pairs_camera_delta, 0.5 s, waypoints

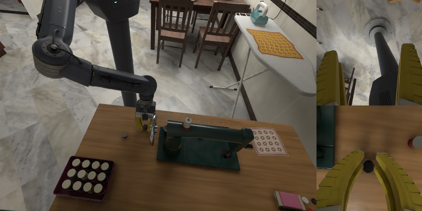R -69 120 768, -8 87 49, -99 -11 3, 22. L -22 -472 640, -5 63 78, -93 25 -26, 110. Camera 698, 5 -63 -78

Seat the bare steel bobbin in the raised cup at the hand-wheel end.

R: position x=+8 y=-47 z=-4 grip=-7 | L: position x=+0 y=+0 z=+0 grip=+1
